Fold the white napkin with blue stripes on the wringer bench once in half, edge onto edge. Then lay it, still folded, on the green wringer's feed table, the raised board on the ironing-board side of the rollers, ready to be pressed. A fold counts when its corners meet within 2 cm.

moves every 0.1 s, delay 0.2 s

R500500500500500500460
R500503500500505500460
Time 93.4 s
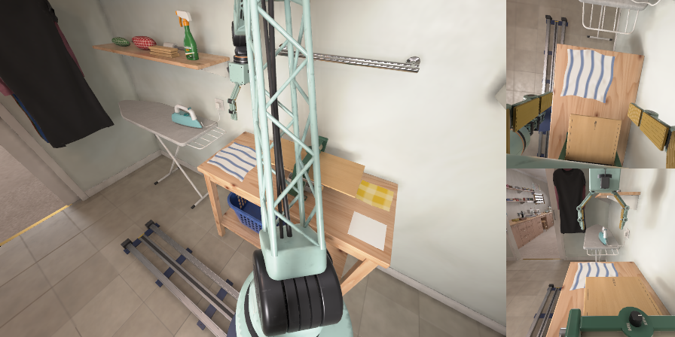C541 R494603485500600500555500583176e509467380

R500509500500513500460
R500514501500518500460
R500516501500519500460
R501515500500519500460
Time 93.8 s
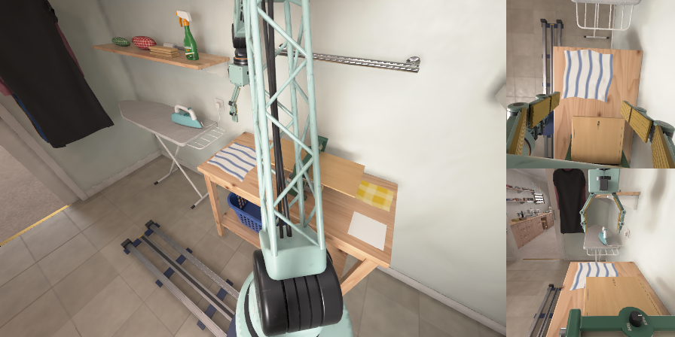C541 R494606485500600500565500576142e509468381

R501516500500519500460
R501516500500519500460
R500517501500520500460
R500517501501520500463
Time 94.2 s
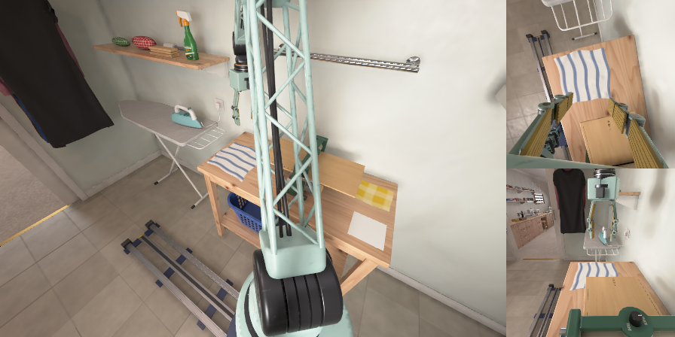C541 R494612486500600500583500555084e509470384

R500518501501519500500
R501519500500519500500
R501520501500519500500
R501520501501519500500
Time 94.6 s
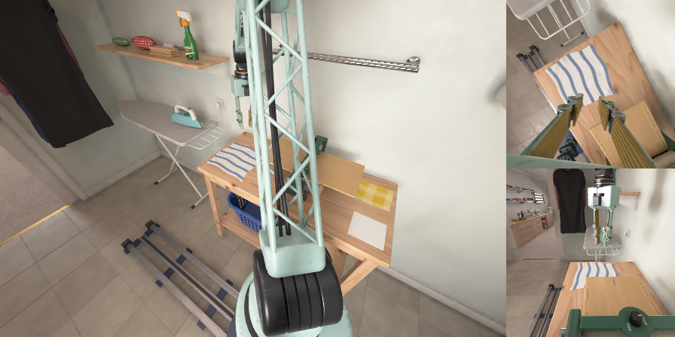C541 R494620486500600500596500529040e509472387

R501520500501519500500
R501522501501519500500
R502525501500519500500
R502527501500519500500
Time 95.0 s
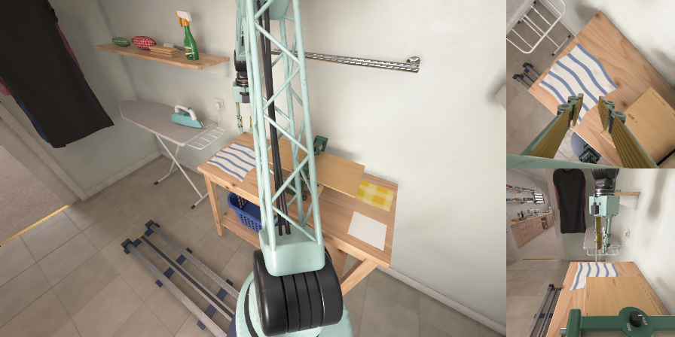C541 R494628486500600500600500502040e508475390

R502528501500520500500
R501532502501519500500
R502537502501519500500
R509541499501519500500
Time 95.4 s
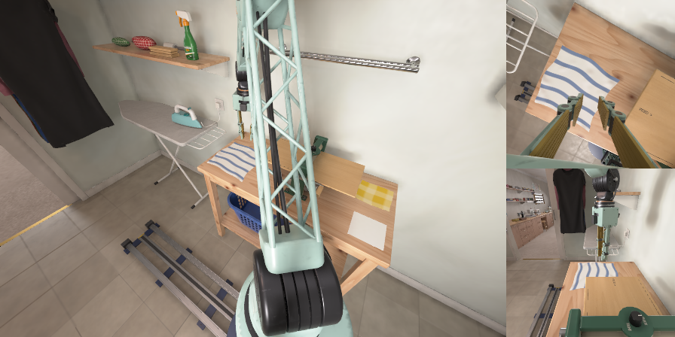C541 R495640487500600499596500473040e508480396

R518544494501518500500
R524546490501514501500
R526547488501510501500
R521544490501506500500
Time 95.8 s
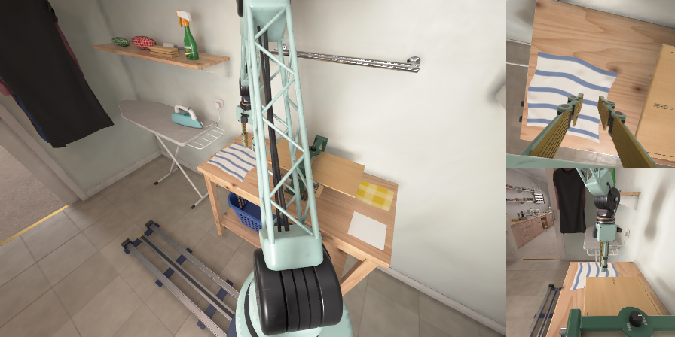C541 R500657486500600499586499449040e509487403

R511539494
R503525498
R501512499
hold
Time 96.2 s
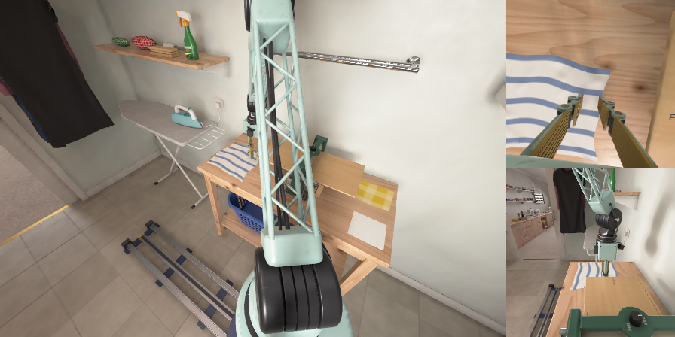C541 R507675482499600500582500442040e513495410

hold
hold
R499501500
R500503500
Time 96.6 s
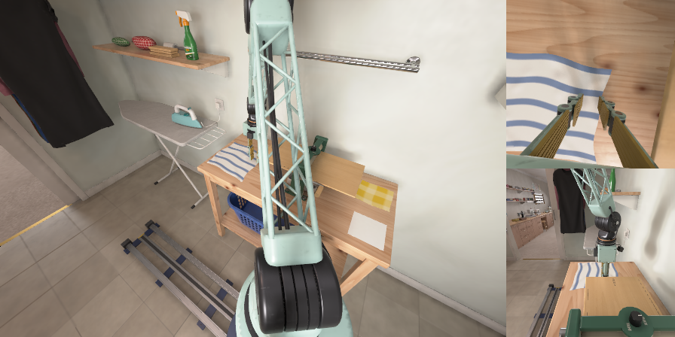C541 R507676482500600500582500443040e513497412

R500504500
R500504500
R500504500
R500504500
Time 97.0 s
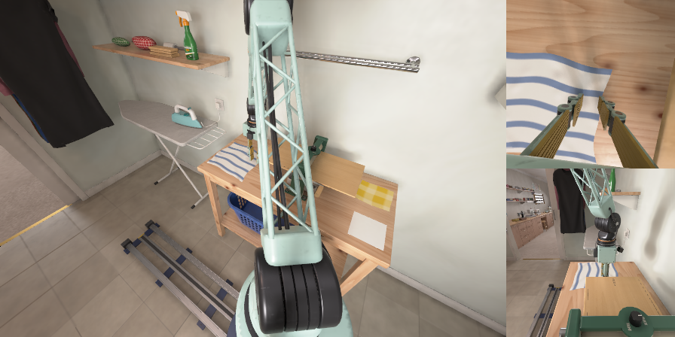C541 R507677482500600500582500443040e513497412

R500505500
R500504500
hold
hold
hold
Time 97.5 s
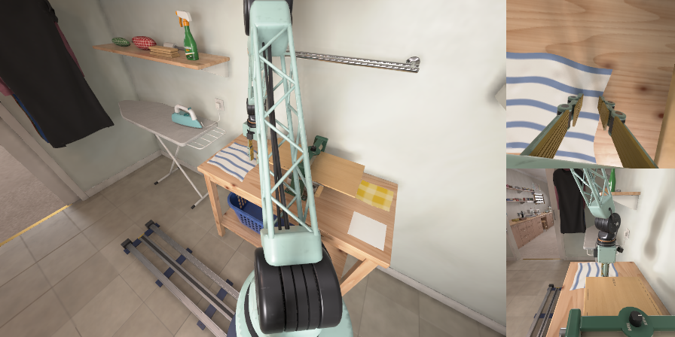C541 R507677482500600500582500443040e513498413

R500504500500500500490
R500504500500500500490
R500504500500500500490
R500504499500500500490
R500504499500500500490
R500504500500500500490
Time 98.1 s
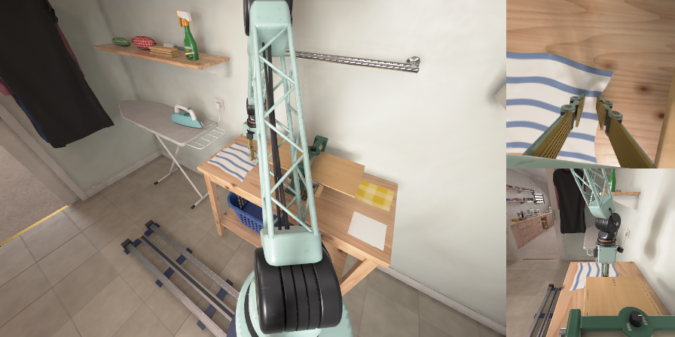C541 R507677482500600500582500443030e513498413

R500503500500500500490
R500504500500500500491
R500503499500500500494
hold
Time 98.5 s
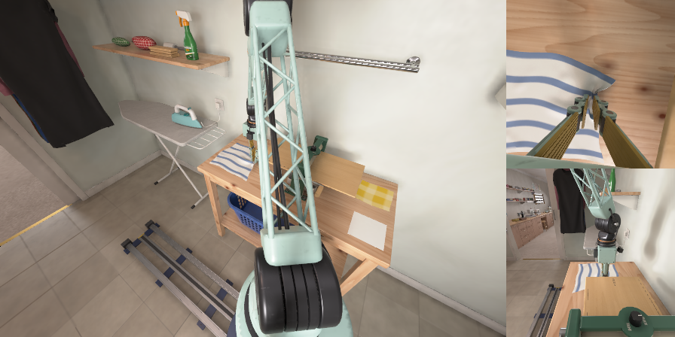C541 R507678482500600500582500443010e513498413

R500503500
R501504500
hold
hold
hold
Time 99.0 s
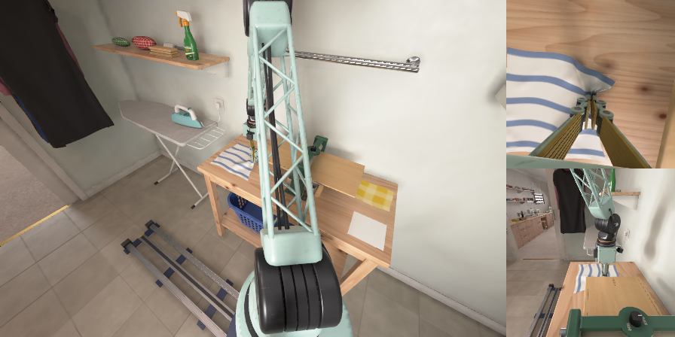C541 R507678482500600500582500443002e513498413

hold
R497489504499500499500
R492476508498501498500
R484465515496501495495
R479464521494502491500
R473468528491502488500
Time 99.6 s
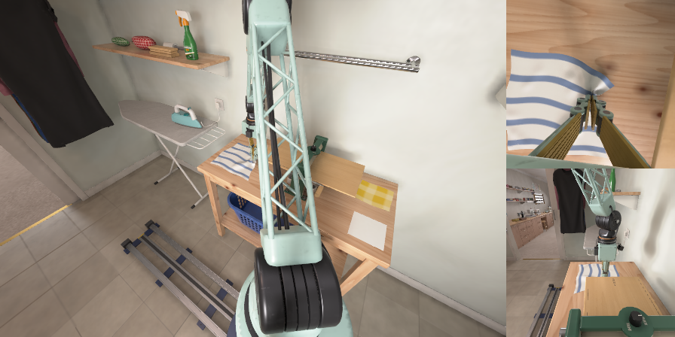C541 R505673484501600499582498442002e511497411

R470476530490502486500
R472495529490501485500
R475511525490500485500
R479522522492500487500
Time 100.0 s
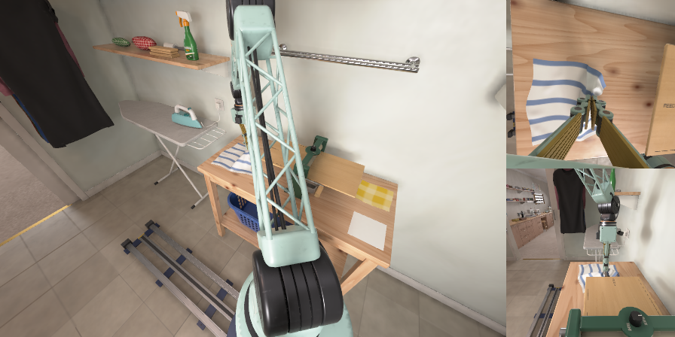C541 R495660494514598488579481441002e500502414

R480526520493500489500
R481527519494499490500
R482527518495499491500
R484525516497499493500
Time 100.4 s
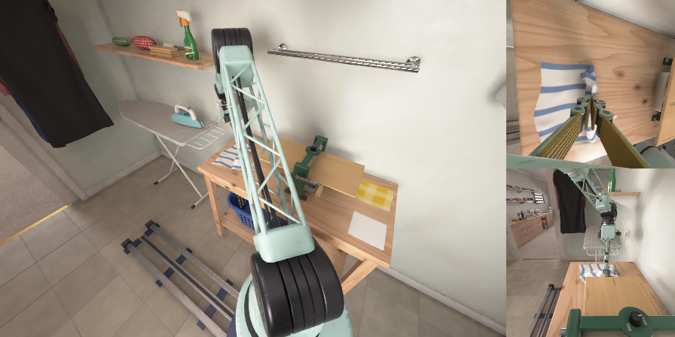C541 R486666503531592475573460444002e486528427

R490516510
R495507504
R499501500501500500500
hold
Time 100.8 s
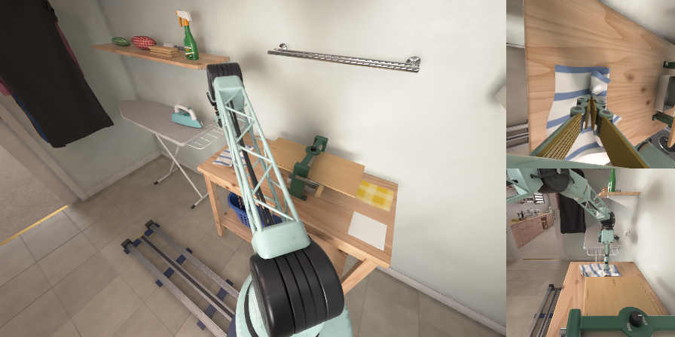C541 R480675509539587469569450448002e478550434

hold
hold
hold
R500500500500500500524
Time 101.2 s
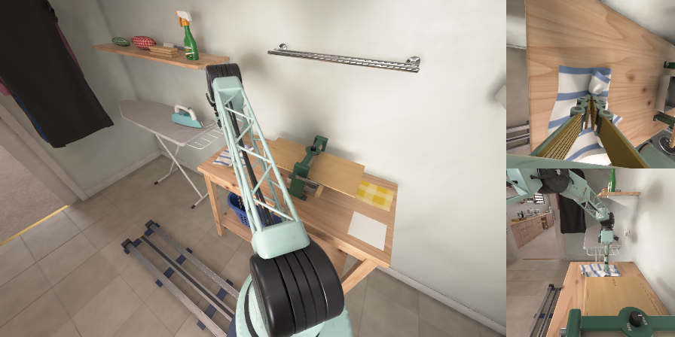C541 R480675510540587470569450447002e477550434

hold
hold
hold
hold
hold
